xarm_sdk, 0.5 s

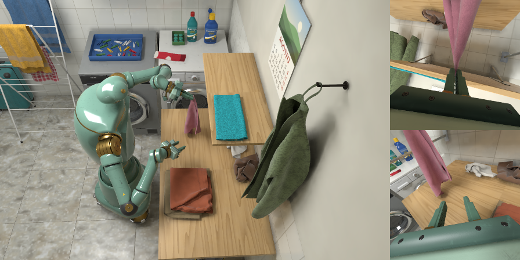R 447 -134 1026, 62 63 -47, 71 -70 0, 40. L 519 74 1209, 90 -24 -37, 26 97 0, 4. Base. Camera 427 -1101 2450, 6 60 -80, 100 -6 3
right.set_servo_cartesian([446.5, -133.6, 1025.8, -179.7, -62.3, 45.0])
right.set_gripper_position(312)
left.set_servo_cartesian([519.3, 74.3, 1209.3, 179.9, 68.0, 164.9])
left.set_gripper_position(31)
base.move(0.0, 0.0, 0.0)

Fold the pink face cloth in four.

right.set_servo_cartesian([447.0, -133.9, 1025.3, -179.9, -62.3, 45.2])
left.set_servo_cartesian([518.9, 74.1, 1209.6, 179.8, 68.1, 164.7])
left.set_gripper_position(0)
